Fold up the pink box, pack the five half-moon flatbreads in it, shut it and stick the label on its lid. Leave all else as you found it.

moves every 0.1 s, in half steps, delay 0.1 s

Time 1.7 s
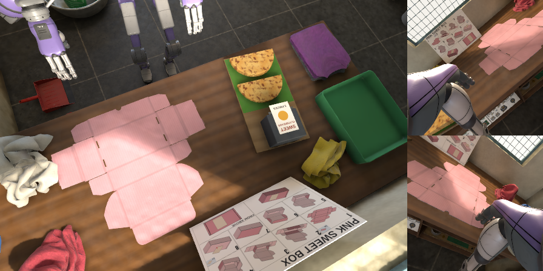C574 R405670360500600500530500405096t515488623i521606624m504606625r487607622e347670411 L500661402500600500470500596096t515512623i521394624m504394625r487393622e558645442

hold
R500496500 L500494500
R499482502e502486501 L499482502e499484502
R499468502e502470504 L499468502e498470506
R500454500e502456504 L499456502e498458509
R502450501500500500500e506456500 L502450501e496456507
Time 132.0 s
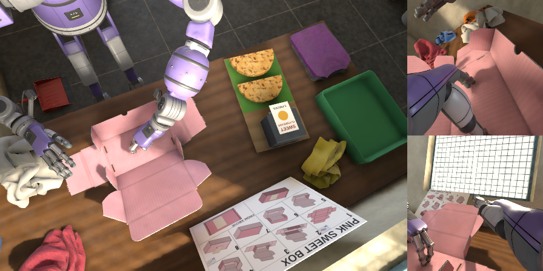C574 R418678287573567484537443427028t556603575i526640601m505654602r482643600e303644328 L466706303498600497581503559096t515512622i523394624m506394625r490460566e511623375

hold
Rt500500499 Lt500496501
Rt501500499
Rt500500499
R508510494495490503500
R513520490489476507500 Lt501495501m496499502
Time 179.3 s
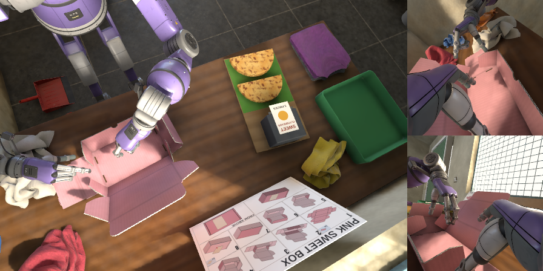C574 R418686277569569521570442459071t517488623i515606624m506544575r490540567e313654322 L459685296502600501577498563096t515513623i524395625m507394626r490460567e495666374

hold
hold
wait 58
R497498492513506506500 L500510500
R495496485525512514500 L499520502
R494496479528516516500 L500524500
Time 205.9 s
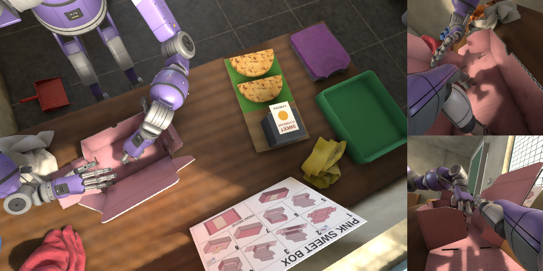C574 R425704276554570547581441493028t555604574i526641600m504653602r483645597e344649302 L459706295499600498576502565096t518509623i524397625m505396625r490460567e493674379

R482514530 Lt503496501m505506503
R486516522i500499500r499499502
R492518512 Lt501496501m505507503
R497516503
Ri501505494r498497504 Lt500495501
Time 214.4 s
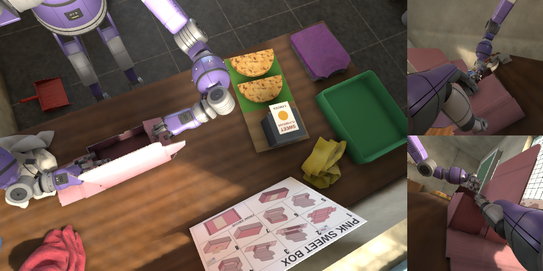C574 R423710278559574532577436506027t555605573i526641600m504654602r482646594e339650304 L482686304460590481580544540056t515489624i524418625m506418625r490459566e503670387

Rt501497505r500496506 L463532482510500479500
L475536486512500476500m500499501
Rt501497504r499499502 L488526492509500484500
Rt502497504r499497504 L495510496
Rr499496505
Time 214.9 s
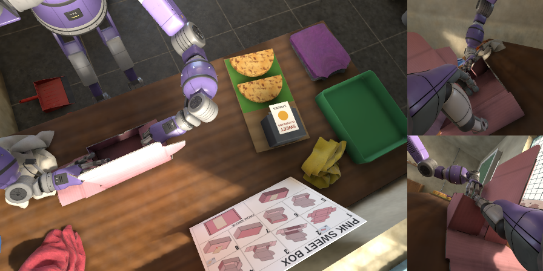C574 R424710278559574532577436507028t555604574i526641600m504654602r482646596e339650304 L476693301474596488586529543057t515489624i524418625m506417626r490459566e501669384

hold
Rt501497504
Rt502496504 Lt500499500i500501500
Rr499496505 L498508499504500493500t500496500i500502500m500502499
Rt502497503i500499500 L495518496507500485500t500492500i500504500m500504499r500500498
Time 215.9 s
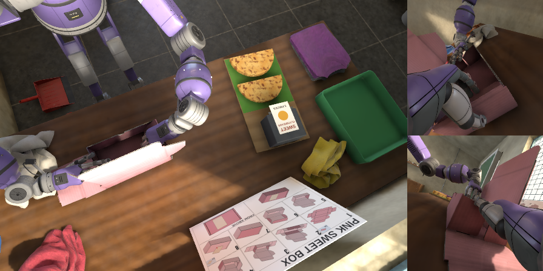C574 R424710278559574531576436507028t556603575i526640602m504654602r482645597e339650304 L476698302491600497589510544044t515482624i524423625m506422625r490459562e501667382

L500502497t501493499i500504500m500504500r500499498
Rt501498502r499495505 Lr500500497
Lt500496500m500502500r500500497
Li500501500m500501500r500499498
Rt500498502 L498502496501500496500t500498500r500499500
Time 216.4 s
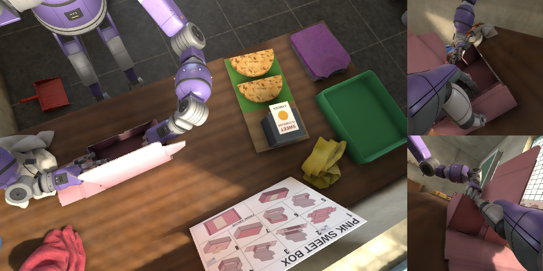C574 R424710278559574531576436507028t555604575i526641601m504654602r483643599e339650304 L476698302491599497589510544041t515481624i524425625m506425625r490459559e501667382

Rr499496504 L495508493506500487500t500499500m500500499r500500501
Rt501498502 L495514490510500479500t500492499i499504499m500503499r500502507
L502514491510500482500t501478495i499510498m500509498r500501504
Rt503498502 L509514492508500488500t503465489i498516496m500515496r499500500
L508518494505500491500t503461486i498516496m499516495r500500497
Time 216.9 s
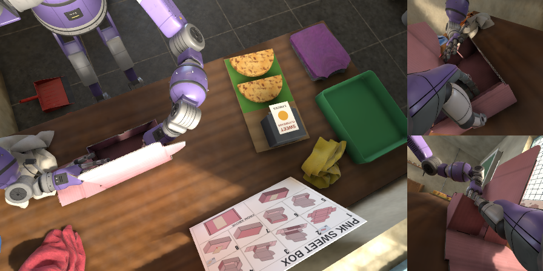C574 R424710278559574531577436507028t554604574i526641601m504654602r483643599e339650304 L478700301504600504589495544027t517475623i523433624m506433623r490459563e500664378

L504522495504500493500t502464486i499514496m499513495r500500497
Rt501498502 L504526495502500494500t502465486i499510498m499510497r500499498
Rt500499502 L505528494503498497500t501466486i500508498r500499498
Rr499498503 L507526495503498500500t502467487i499509498r500499498
Rt500499503 L508524497503498500500i499508497r500500498
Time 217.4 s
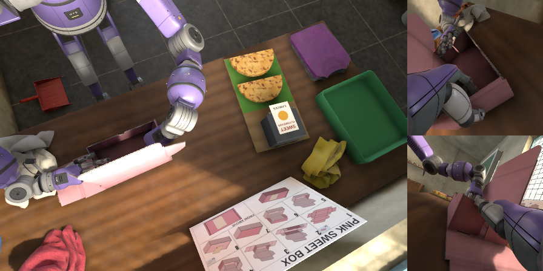C574 R423710279559574531577436507028t553604574i526641601m504654602r482643599e339650304 L478702301511599506589488543016t517471622i523441623m505440621r490455560e500663376

Rt499499503r500498503 L508524497m500506498
Rt497499503r500498502 L510524498
Rt496500502r500498503 L511524499502496501500
Lr500501499
hold
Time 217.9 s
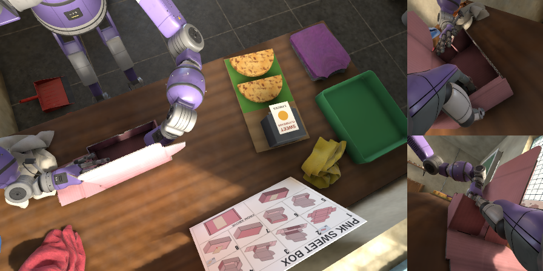C574 R423710279559574531576436507027t551605575i526641601m504654602r482647595e339650304 L479702301512599506589486543014t517470623i522442622m506441621r490454559e500663376

Rr501497504
hold
Rr501496505
Rr500495506
Rr500495506e498520509
Rr500495506e493532515
Rr500495506e493536518
Rr500494506e496538517
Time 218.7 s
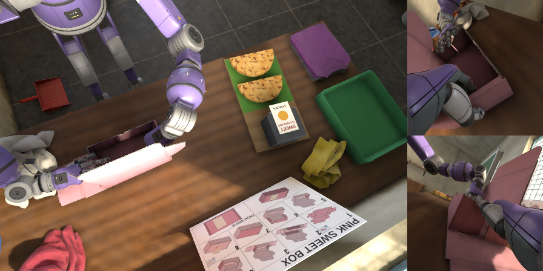C574 R423710279559574531576436507027t551605575i526641600m504654602r482646596e337655306 L479702301512599506589486543014t517470623i522442622m506441621r490454559e500663376

Re497538519
Rr500495506e500538518
Rr500496505e502538520
Rt498500502r500496504e504538520
Rt498500501r500496505e507540522
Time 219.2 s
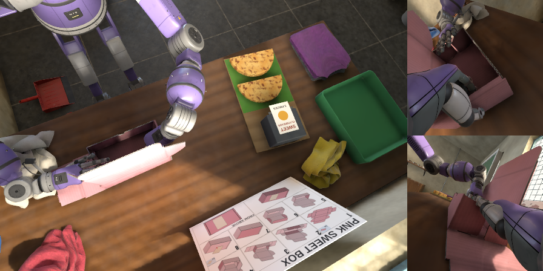C574 R423710278559574531576436508027t551605575i526641600m504654602r483645598e336664311 L479702301512599506589486543014t517470623i522442622m506441621r490454559e500663376

Rt499500501e510540522
Rt501499501r499497503e513540522
Ri500499500r499494506e515540523
Rt501499500e519542524
Rt501499501r499497503e523540525 L511522499
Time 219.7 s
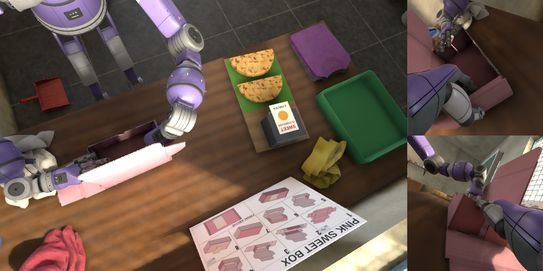C574 R423710278559574531576436508026t551605574i526639602m504654602r483644599e339673317 L479702301512599506589486543014t517470623i522442622m506441621r490454559e500663376

Ri501505494r499497503e527538523
Rt499499502e530538523
Rt499499502e534538524
Ri500504495e539536523
Re543532524
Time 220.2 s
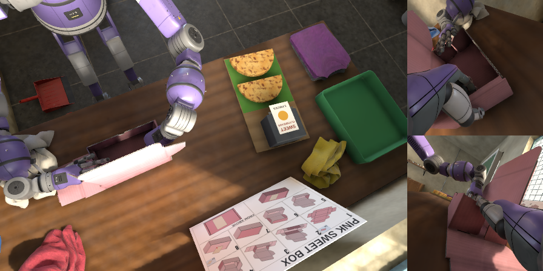C574 R423710278559574531576436508026t551605574i527640601m504654602r483643599e346683323 L479702301513599506589486543014t517470623i522442622m506441621r490454559e500663376

Rt499499502r498497503e547530522
Re550526519
Rr498498503e551524517
R496496507t499499502r499498503e534520519
R481458516r499498503e499514520
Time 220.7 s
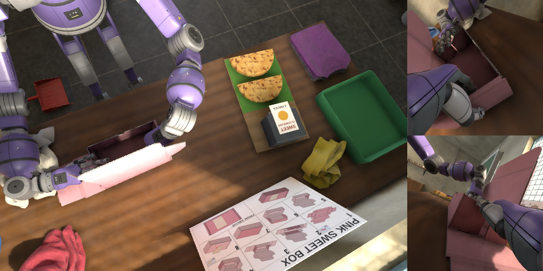C574 R423710278559574530576436507027t550605574i526641601m504654602r482644599e357689328 L479702301513599506589486543014t517470623i522442622m506441621r490454559e500663376

R469426526503502503500t502499501r500500501e471512525
R459418539500504503500t504500499r501503497e457514532
R468426541499512507500t505500499r501503496e457516537 Li499506498
R494442532498522511500t504500499e470516538
R515454523495528515500e483514533 Lr500501499
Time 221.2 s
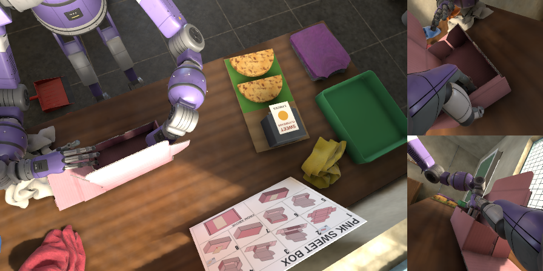C574 R415691287557578525580441502028t554604575i526641601m504654602r482644599e348693337 L480703301512599506589487544010t517467622i522442622m505442620r490455558e500663377

R523460517493530515500t501500500
R522462514493532515500t502499500e505510522
R521462515493532515500t501500500e513510516
R522462514493532515500t498501500e510506506
R522462514493532515500t501500500e511502496
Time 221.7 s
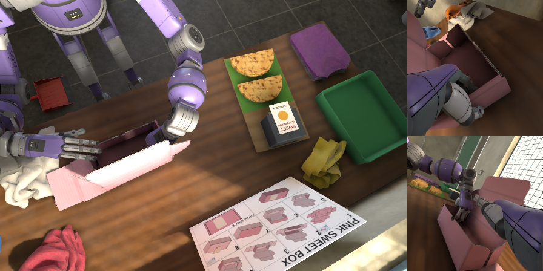C574 R420681291549587504586453481029t556604575i526641600m504654602r482645597e348696342 L480703301512599506589487544010t517467622i522442622m505442620r490455558e500663377

R518470510495524512500t501500500
R510488503498512506500t500500499
Rt499500500
Rt497501500
R500502497t494502500
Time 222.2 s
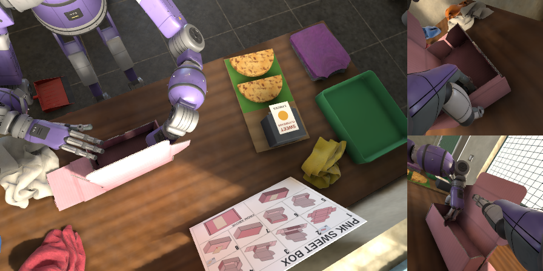C574 R423675293542590494585458469029t557603574i526641600m504654602r482645597e350696340 L480703301512599506589487544010t517467622i522442622m505442620r490455558e500663377

Rt498501500
Rt502499500
Rt503499500
R500502500
hold
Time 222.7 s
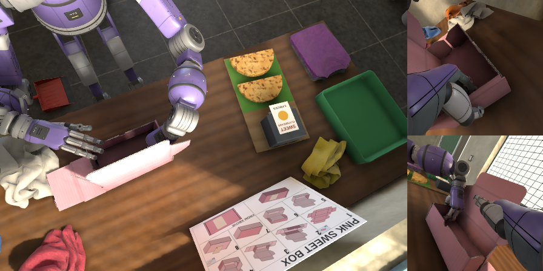C574 R423675293543590494585458470028t555604574i526641600m504654602r482645597e350696341 L480703301512599506589487544010t517467622i522442622m505442620r490455558e500663377

hold
hold
Rt501499501i499499501m500499501
Rt502491507i494480516m499479516r501491508
Rt498478512i490449527m499426521r502454523
Rt487465512i492422521m501398488r506411506
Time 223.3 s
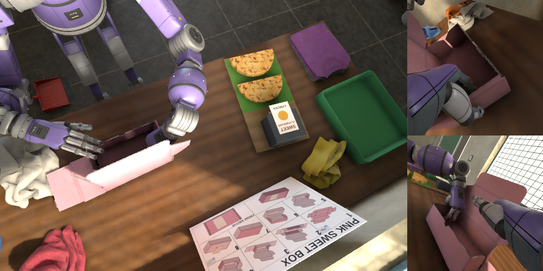C574 R422676293543590494585458470012t555596582i520618618m504627620r483631608e350696341 L480703301512599506589487544010t517467622i522442622m505442620r490455558e500663377

Rt474456503i497430507m503416457r507409467
Rt472461495m503461453r505442451
Rt479475494
Rt490489497m500499492
Rt495497497r500499494
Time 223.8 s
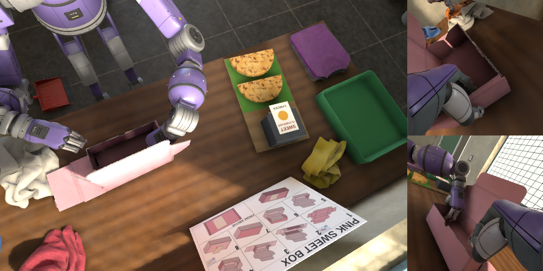C574 R422676293543590494585458470000t524547582i517549625m506543576r490540571e350696341 L480703301512599506589487544010t517467622i522442622m505442620r490455558e500663377

R501500498500498500500t498497499i500499500r500500495
R507494501497496497500t498498499i500498500
R516486506494490495500i500499500e495494490
R527474515489484491500e490490484
R534464521485476487500e489486480
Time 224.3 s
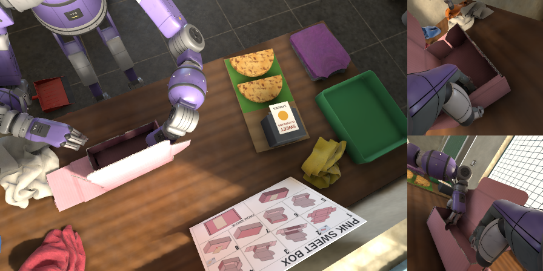C574 R426672295547588493586453478000t521545581i517548625m506544574r490540566e349694339 L480703301512599506589487544010t517467622i522442622m505442620r490455558e500663377

R541456532482470482500e488484477
R546450545480466477500e484480473
R547444556480462475500e480476467
R545438565481458470500e479470463
R541436572485458469500e477464462
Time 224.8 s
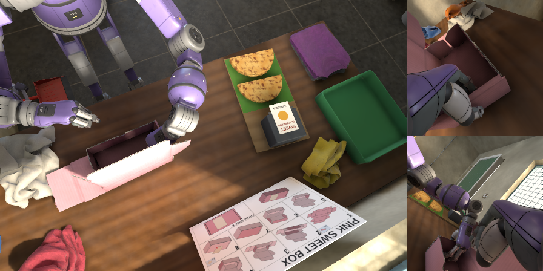C574 R438657309566575496575435516000t521545581i517548625m506544574r490540566e344688330 L480703301512599506589487544010t517467622i522443622m505442620r490455558e500663377

R536434578489458467500e476460461
R526436577496462465500e472456462
R517438572503466463500e466452463
R511444557512474468500e463448466
R509452539521486473500e464444469
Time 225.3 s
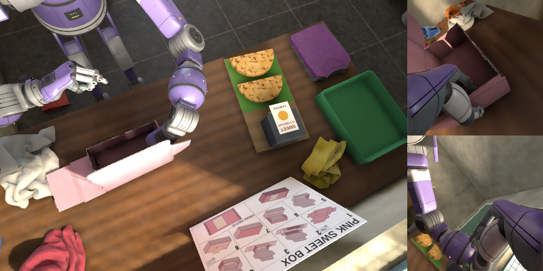C574 R445639329584552518543418537000t521545581i517548625m506544574r490540566e336675319 L480703301512599506589487544010t517467622i522443622m505442620r490455558e500663377

R508462515527498478500e460440473
R510476488531510485500e459438478 Lr500501499
R514488462534524495500e462438483
R519494448538532501500e475442484
R528488443541536504500
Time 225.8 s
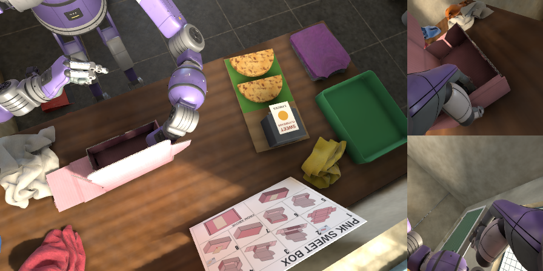C574 R449632325591536519536407506000t521545581i517548625m506544574r490540566e326658313 L480703301512599506589487544009t517467622i522443622m505442620r489455558e500663377

R535494438541538511500e510448469
R531512439538538520500e515446471
R522540437535542533500e515444473
R508562441530542542500
R493578447526540549500
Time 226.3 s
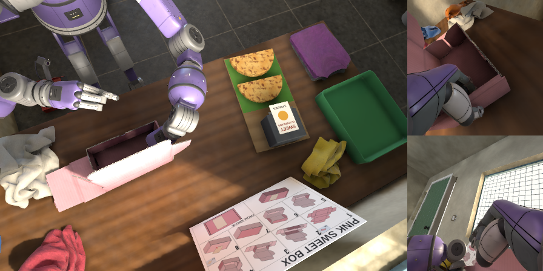C574 R455639308584554499549423460000t521545581i517548625m506544574r490540566e329644306 L480703301512599506589487544009t517467622i522443622m505442620r489455558e500663377

R484574460520534551500e513444482
R481562476514528549500e520442480
R478550486510522543500e524444484
R471546488508520543500e522450487
R465540488506518542500e516454490 Lt503468486i499511498m500509498
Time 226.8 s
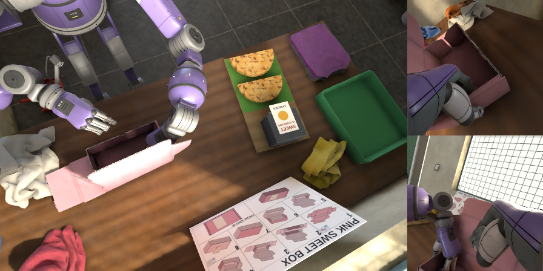C574 R448657301552585490563454437000t521545581i517548625m506544574r490540566e333630302 L480703301512599506589487544009t517467622i522443622m505442620r489455558e500663377

R460538492505518541500e515456492
R458532493502516538500e518458494 Li499510497
R461526493500514534500e512462495 Lt503467485
R464518493501510530500e510470498
R470514495502508523500e506476500
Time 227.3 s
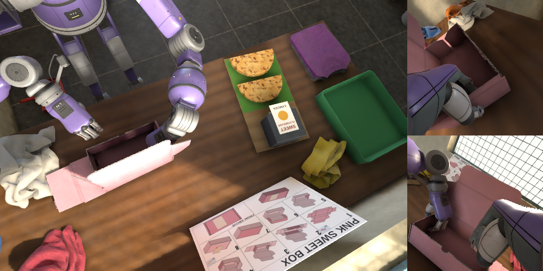C574 R435665300521597487565477427000t521545581i517548625m506544574r490540566e337620301 L480703301512599506589487544007t517467622i522445622m506444621r489455558e500663377

R477510496501506517500e507482498
R485506495501504511500e506488502
R493504496500502506500
hold
hold
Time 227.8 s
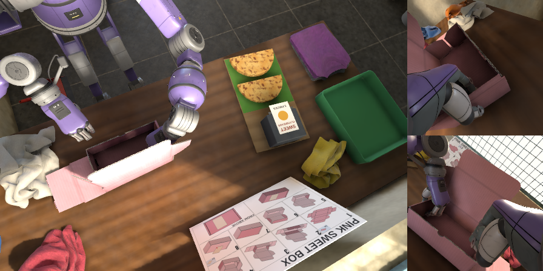C574 R431667299511598487564483425000t521545581i517548625m506544574r490540566e337617301 L480703301512599506589487544007t517466622i522445622m506444621r489455558e500663377

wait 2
R543512511500504500500
R583524523500510500500
R600526528499512502500e636504474
R600526531500510500500e634502488
R596528530500506500500
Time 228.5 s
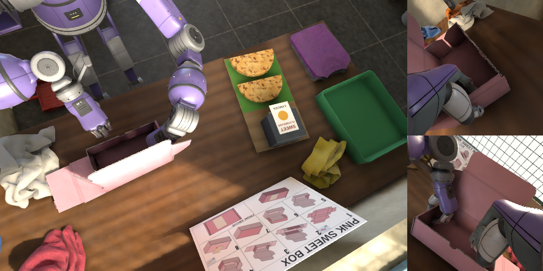C574 R448671304510599486559483421000t521545581i517548625m506544574r490540566e364618296 L480703301512599506589487544007t517466622i522445622m506444621r489455558e500663377

R593530530500504500500
R593532533e605522516
R588530533e592518521
R556520521
R519506506
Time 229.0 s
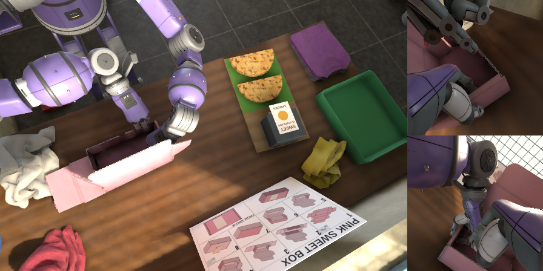C574 R472679313509599486557483419000t521545581i517548625m506544574r490540566e390623300 L480703301512599506589487544006t517466622i522445622m506444621r489455558e500663377

hold
hold
R501512496500496500500 L500516500504500495500
R501522493500494500500 L498516499506500490500
R501526493500494500500 L498516499508498488500
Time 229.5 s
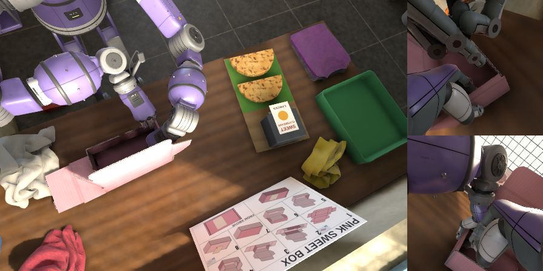C574 R473681313510599486558483421000t521545581i517548625m506544574r490540566e390625300 L480703301515599508589483543006t517466622i522445622m506445621r489455558e499662375

R500524494500494500500 L500516500508498488500
R501516496
hold
hold
hold
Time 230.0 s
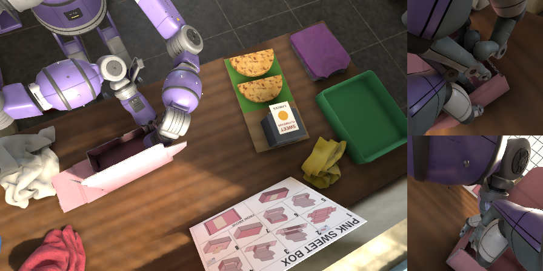C574 R473685312510599486561483422000t521545581i517548625m506544574r490540566e389627299 L480703300521597512587476542005t517465622i522445622m506444621r489455558e499661374

hold
hold
R503500500
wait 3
R498508499
R498514499
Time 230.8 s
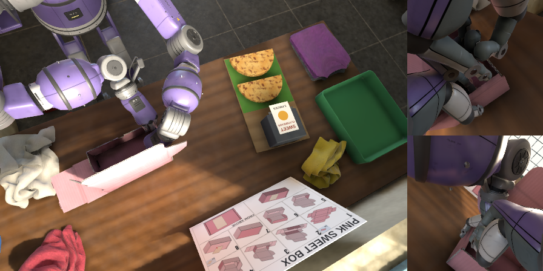C574 R473685312510598486561483422000t521545581i517548625m506544574r490540566e389627300 L480703300521597511587476542005t517465622i522445622m506445621r489455558e499661374

R500518497
R501520498
R501522498e500508500
R500530500e504508501 Lt502470486i499509496m500507496
R499538502
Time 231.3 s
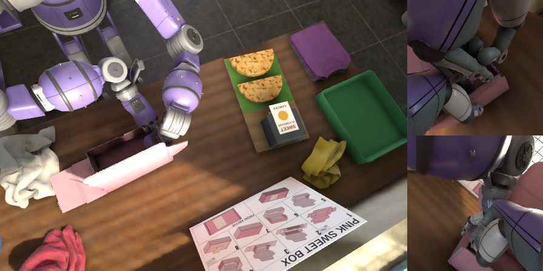C574 R473687312512598485561481423000t521545581i517546624m506544574r490540566e389628300 L480703301522597511587476543004t517464622i522445622m506445621r489455558e499661374

R497546503503498503500 L500514500
R496546502i500503501
R496544502
hold
Ri499504501 Lt503471486m499509496r500501499
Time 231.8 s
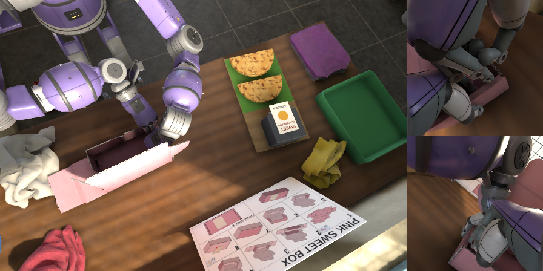C574 R473688312514598485561480423000t521544581i518546624m506543574r490540566e389629299 L480704301521597511587476543005t517464622i523444622m506444621r490455557e499662374

hold
R497536500
R497508500i499503501
R493476499
R482452493i499503501e481464494
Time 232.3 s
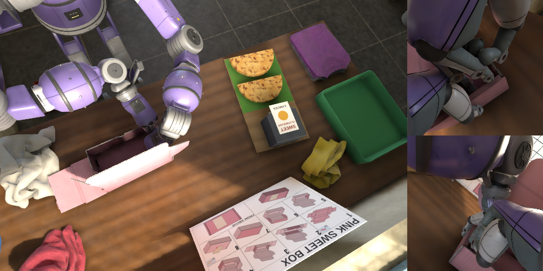C574 R473688312511598486561482423000t521544581i517547624m506543574r490540566e388628299 L480704301521597512587476543005t517464622i523445622m506445621r489456557e499662374

R468442485i500503501e465456491
R452456482i500501500e451468490
R446466483 Lt502478491i499507497m500506497
R465482488 Lt501492497i500502499m500502499
R488494495 Lt500501500i500499500m500499500r500500501
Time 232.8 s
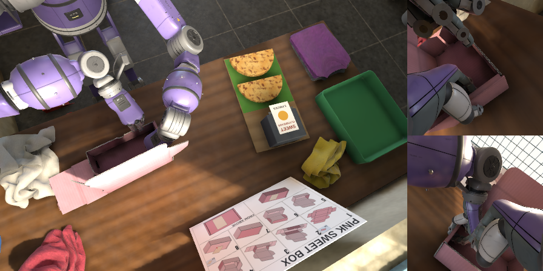C574 R462675309511598486561482423000t521544581i518546624m506543574r490540566e376620297 L480704300522597512587475543005t517465622i523445622m506445621r489456557e499662374

Lt500501500m500498500r500500501
R501502498i500502501 Lt500501500i500498501m500497501r500500501
Lt500501499i500497500m500497500
Lt500506500i500492501m500493501r500501501
Lt499514501i501484502m500486502r501504504
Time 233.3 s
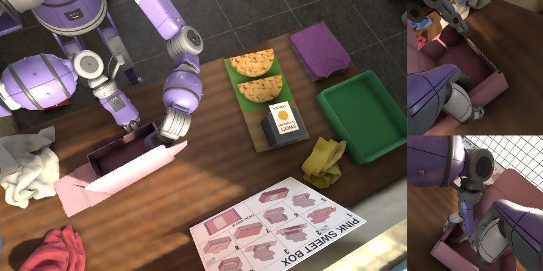C574 R462675309511598487561483423000t521544581i518548625m506543574r490540566e376620297 L480705301521597512587476543012t517468622i523442623m506442621r489455557e499662374

Lt498514502m500487503r500503505
Lt499508502m500490503r501504507
Lt499502501i500494502r500502507
Li500494501r500502506
Li501494502m501497501r500500505
